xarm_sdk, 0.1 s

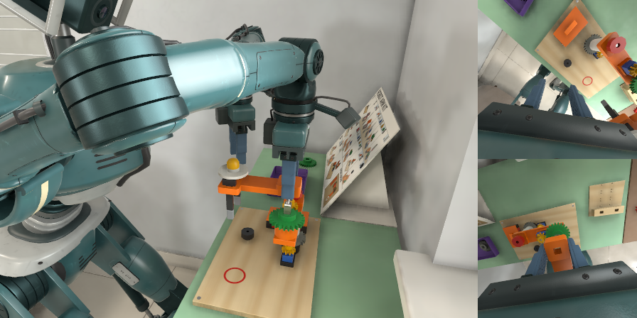R 436 -8 962, 1 1 -100, -1 -100 -1, 39. L 301 148 938, 0 0 -100, 49 -87 0, 46. Base. Camera 483 -530 1253, -23 88 -42, 97 25 0
right.set_servo_cartesian([435.7, -8.1, 962.4, -179.5, -0.6, -0.4])
right.set_gripper_position(305)
left.set_servo_cartesian([300.9, 148.5, 938.0, -179.9, -0.2, 29.5])
left.set_gripper_position(354)
base.move(0.0, 0.0, 0.0)

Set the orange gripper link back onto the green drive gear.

right.set_servo_cartesian([435.8, -8.0, 962.4, -180.1, -0.2, -0.4])
right.set_gripper_position(227)
base.move(-0.2, 0.0, 0.0)
